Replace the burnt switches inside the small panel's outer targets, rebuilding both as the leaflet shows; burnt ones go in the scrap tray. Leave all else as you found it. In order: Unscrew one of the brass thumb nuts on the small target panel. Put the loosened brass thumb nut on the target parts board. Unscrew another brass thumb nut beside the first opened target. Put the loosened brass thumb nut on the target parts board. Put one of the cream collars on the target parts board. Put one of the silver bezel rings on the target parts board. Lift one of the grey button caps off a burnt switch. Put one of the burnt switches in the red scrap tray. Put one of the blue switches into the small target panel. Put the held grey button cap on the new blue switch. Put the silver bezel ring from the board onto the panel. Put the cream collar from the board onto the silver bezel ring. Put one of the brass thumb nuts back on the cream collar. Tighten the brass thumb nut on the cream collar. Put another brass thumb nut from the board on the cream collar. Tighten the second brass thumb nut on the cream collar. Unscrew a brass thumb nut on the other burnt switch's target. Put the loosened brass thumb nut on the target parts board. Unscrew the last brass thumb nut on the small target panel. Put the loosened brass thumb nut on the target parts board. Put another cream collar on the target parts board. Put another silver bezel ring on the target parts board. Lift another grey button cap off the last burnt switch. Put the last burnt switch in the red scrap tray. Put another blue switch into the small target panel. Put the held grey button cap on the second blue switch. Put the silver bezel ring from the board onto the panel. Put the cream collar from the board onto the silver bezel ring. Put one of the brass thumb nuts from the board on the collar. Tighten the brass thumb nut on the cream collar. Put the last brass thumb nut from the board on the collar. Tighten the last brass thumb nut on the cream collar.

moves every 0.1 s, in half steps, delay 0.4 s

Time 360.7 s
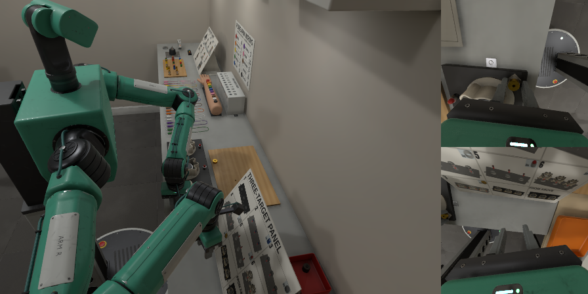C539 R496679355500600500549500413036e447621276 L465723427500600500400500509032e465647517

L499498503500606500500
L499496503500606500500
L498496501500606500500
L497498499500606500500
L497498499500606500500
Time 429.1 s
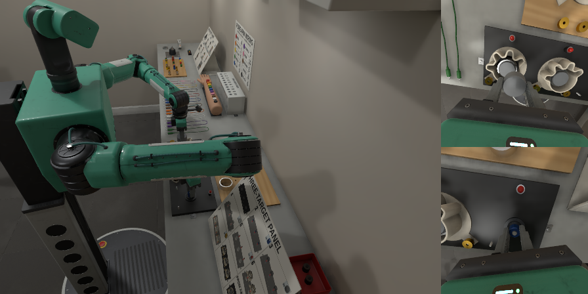C539 R477720443500600500549500413022e518611380 L459703518500600500521500402049e395638584

R499504498
R497508499
R497508499e502526490
R499508498e502534483
R498510496e502528486
Re502518495
hold
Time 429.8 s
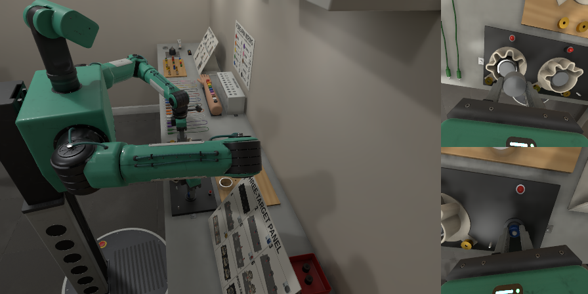C539 R476721443500600500549500413022e518612380 L459703518500600500521500402049e395638584

hold
hold
R500512496
R500516496
hold
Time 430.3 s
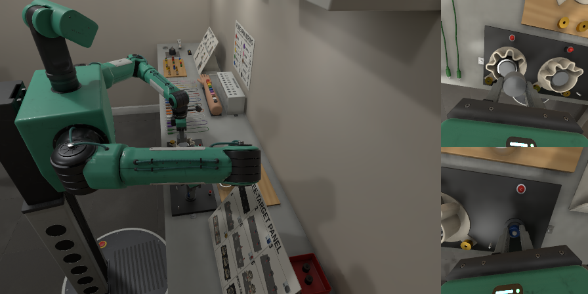C539 R476721443500600500550500413022e518616377 L459703518500600500521500402049e395638584

hold
R499508494
R499500494500502500516
hold
R498498496
hold
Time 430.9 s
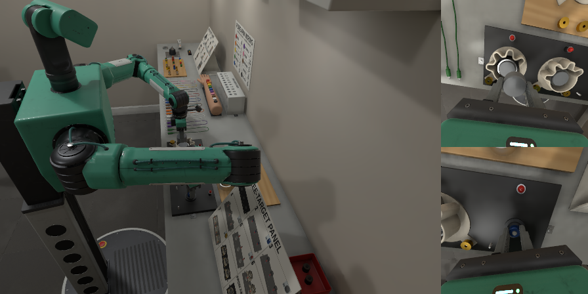C539 R476721443500600500550500413022e518616377 L459703518500600500521500402049e395638584

hold
hold
hold
R498484501
R498468501
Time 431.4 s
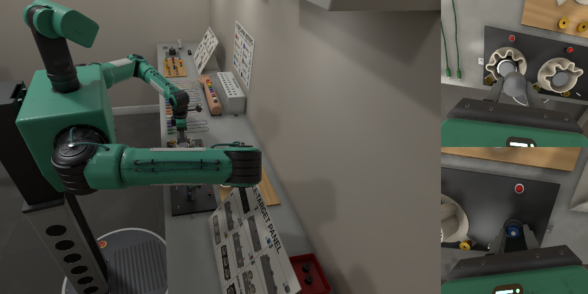C539 R476721443500600500549500413038e518616377 L459703518500600500521500402049e395638584

R498452501
R499440498
R500424496
R500416491e495438473
R502408478e489432458
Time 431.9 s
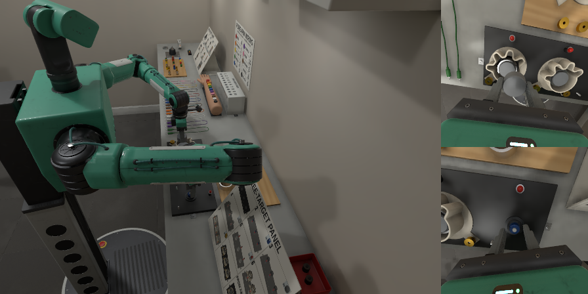C539 R476717443500600500549500413038e518614376 L459703518500600500521500402049e395638584

R507406462e486434435
R513416446e483446414
R515432434e479458407
R516448426e473470401
R517458424e470480399
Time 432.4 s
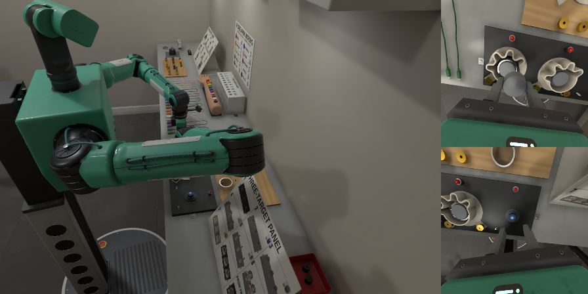C539 R477695440500600500549500413038e517599370 L459703518500600500521500402049e395638584

R516474417e464496392
R515486411e460506388
R514494405e451516384
R515496404e442538375
R517500403e434558377
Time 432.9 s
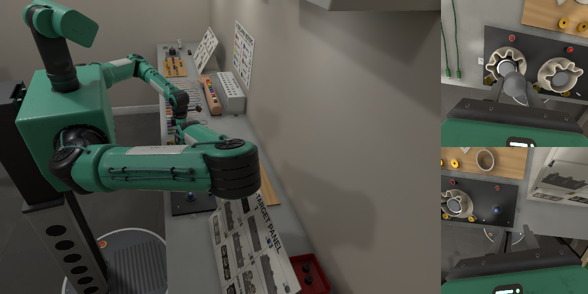C539 R482680422500600500549501413038e510588344 L459703518500600500521500402049e395638584

R518500405e423558382
R519498407e414562391
R517498408
R517498408
R516502410
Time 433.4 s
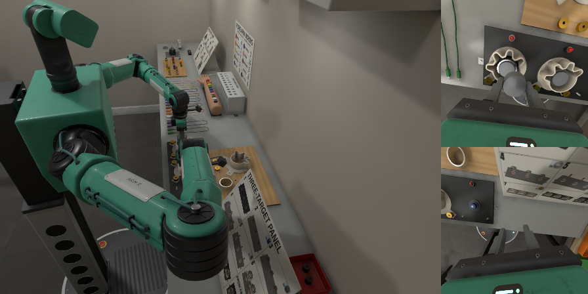C539 R486679397499600501549501413038e495596311 L459702517500600500521500402049e395638584

R516502410
R517500415
R517498424
R516498435
R515498451
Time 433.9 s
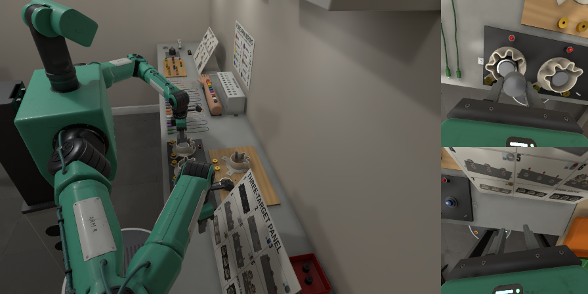C539 R492679370499600501549501413038e463615282 L459703517500600500521500402049e395638584

R510498468e474520493
R505496484
hold
hold
hold
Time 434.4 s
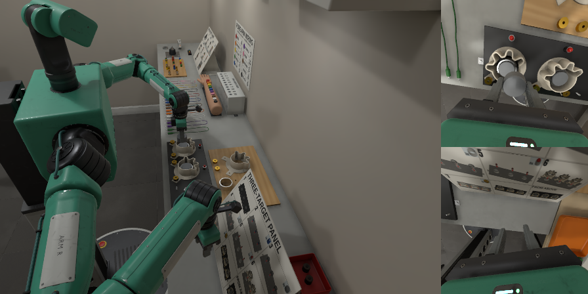C539 R495679355499600500549501413038e448622276 L459702517500600500521500402049e395638584

hold
hold
R496500502
hold
R496498502
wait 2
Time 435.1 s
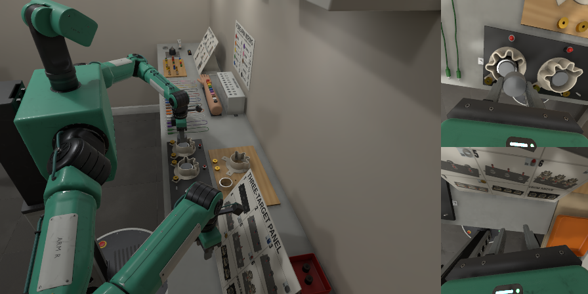C539 R496679354500600500549500413038e446624276 L459703517500600500521500402049e395638584

hold
L501498488
L506496472
L508498455
L511498443
L513498430
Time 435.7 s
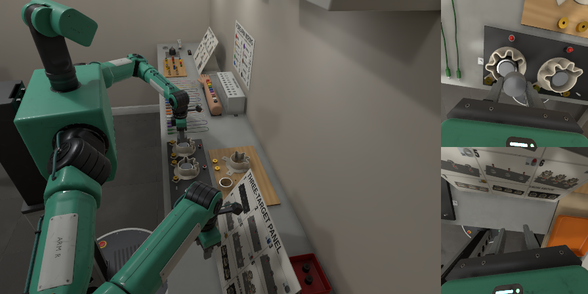C539 R496679354500600500549500413038e446623276 L459703517500600500521500402049e395638584

L515498420
L516500413
L516498410
L520498413e582520446
L519500416e577516444
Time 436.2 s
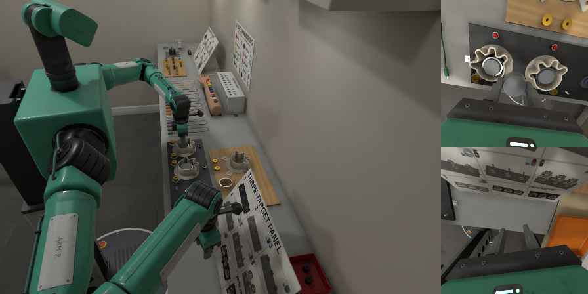C539 R496679354500600500549500413038e446623276 L462702505500600500521500402049e407642579

L521500415e574518439
L521500415e571520436
L517498412e568518431
L516496410e563514427
L516494413e558512425
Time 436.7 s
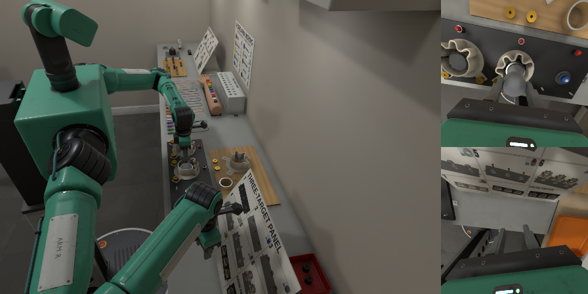C539 R496679354500600500549500413038e446623276 L468702479500600501521501402049e433649562

L516500413e555514424
L514512418
L513524430
L507538458
L503548485
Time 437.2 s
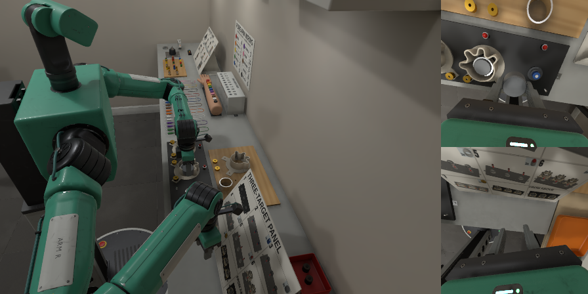C539 R496679354500600500549500413038e446624276 L473702455500600501521501402049e450653542

L498544501
L495532503
L496516502
hold
hold
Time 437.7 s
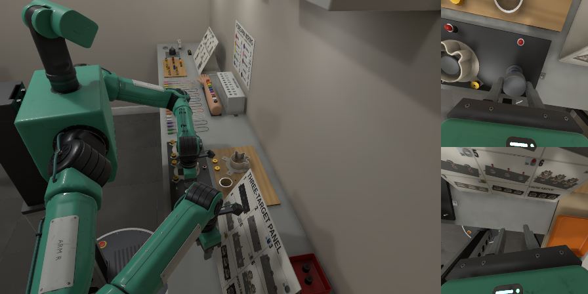C539 R496679354500600500549500413038e446624276 L476712443500600501521501402049e453660533

hold
L496498502
hold
L496498502
hold
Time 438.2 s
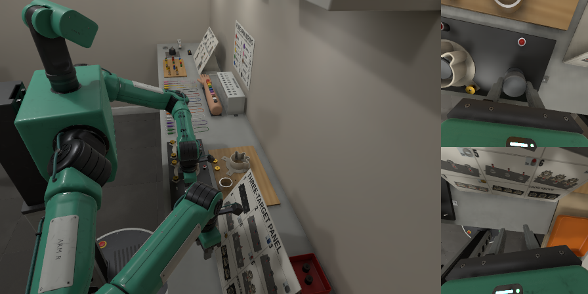C539 R496679354500600500549500413038e446624276 L476715443500600500521500402049e452661533

L496498502
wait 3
L498504501
L497512499
L497514499
L499512498
L499506498
hold
hold
